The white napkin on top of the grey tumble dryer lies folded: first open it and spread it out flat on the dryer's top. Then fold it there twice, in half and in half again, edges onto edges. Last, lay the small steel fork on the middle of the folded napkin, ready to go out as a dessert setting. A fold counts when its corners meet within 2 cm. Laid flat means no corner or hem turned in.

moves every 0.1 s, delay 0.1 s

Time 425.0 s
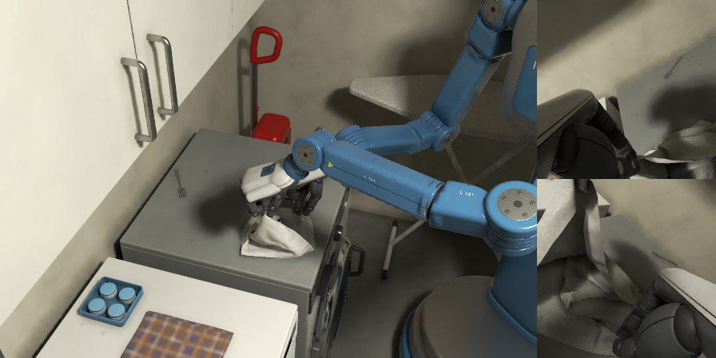C541 R527798565498600500401498515000t521554677i523574679m509561605r486557594l470556585e639772633 L502760524503600508598498482000t521444677i523426679m509436589r486439579l469440572e621695448

Rt503529488i506469486r500500496
Rm500500495r500500496l501501496
R502502500m500500496r500500496l501501496
Rt503528489m500500496r500501496
Rm500500496r500501496l500501497
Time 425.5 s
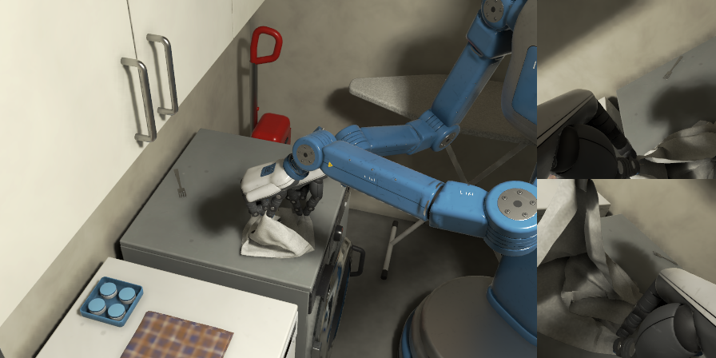C541 R527798565498600500401498515000t521555677i524573678m509562599r486557589l470556579e639772633 L502760524503600508598498482000t521444677i523426679m509436589r486439579l469440572e621695448

Rm500500496r500501496l500501497
Rm500500496r500501496l500501497
R501502500m500501496r500501497l500501497
Rr499501497
Rm500502498r499502498l500501498
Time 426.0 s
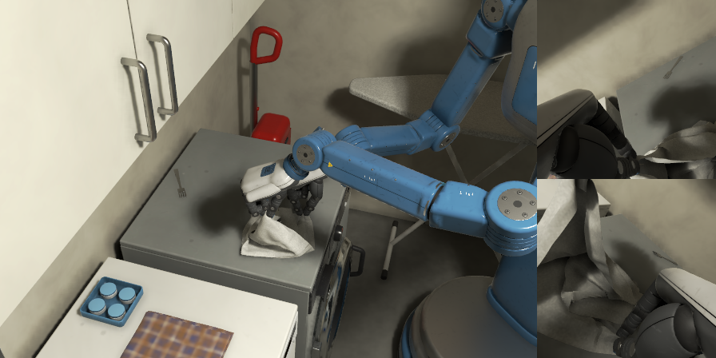C541 R527798565498600500401498515000t521555677i523573678m509562592r486558582l470558574e639772633 L502760524503600508598498482000t521444677i523426679m509436589r486439579l469440572e621695448

Rl500501499
Rm500501499r500502499
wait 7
R501491501500500500500
R502484502500500499500
R502480502
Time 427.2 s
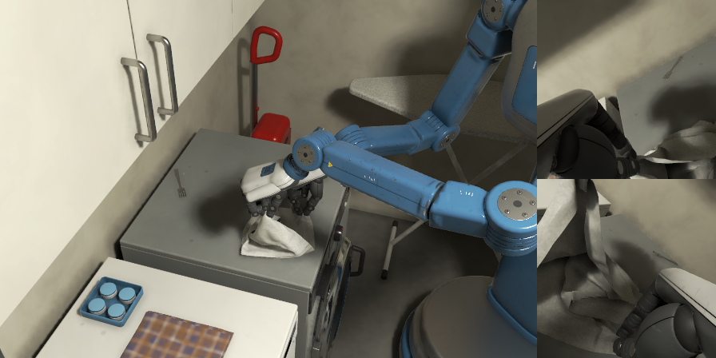C541 R527797565499600500401499515000t521555677i523573678m509564589r486561579l469560572e639772633 L502760524503600509598498482000t521444677i523426679m509436589r486439579l469440572e621695449

R502483501
R501489500
hold
hold
hold
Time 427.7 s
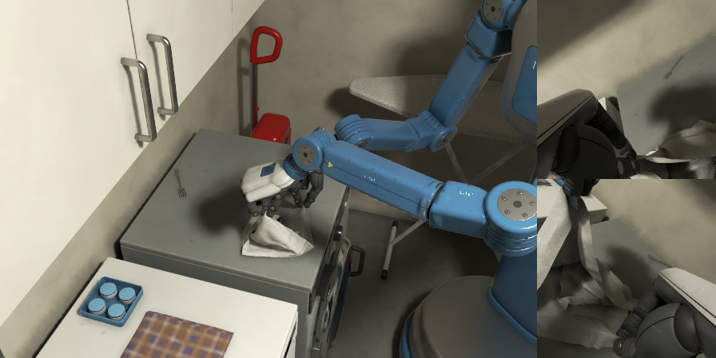C541 R528791566499600500401499515000t521555677i523573678m509564589r486561579l469560572e637772633 L502760524503600508598498482000t521444677i523426679m509436589r486439579l469440572e621695448

hold
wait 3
R503489505500501499500 L504498497500502501500
R505479512500502499500 L506497495499503501500
R506471517500503500500 L507496492498503501500
R507467520500503500500 L507495491498503501500
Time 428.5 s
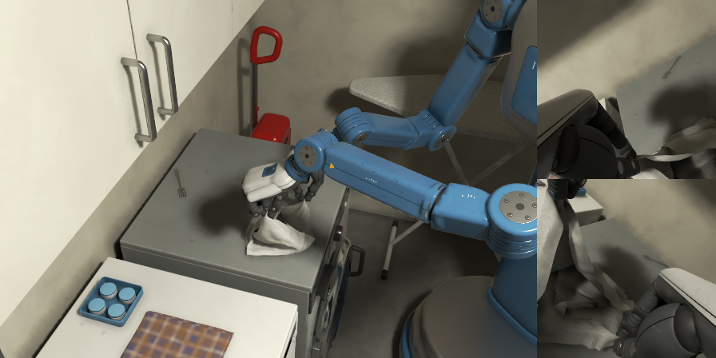C541 R528787568500600500401500517000t521555677i523573678m509564589r486561579l469560572e636771633 L503760523502600508598499480000t521444677i523426679m509436589r486439579l469440572e622695447

R508464525500504499500e488495508 L508496490498503501500
R508463528500504499500 L509496490498504501500
R507465530501505499500 L509497489498504501500
R506468529501505499500 L509497490498503500500
R506472526501504499500 L508497491498503500500
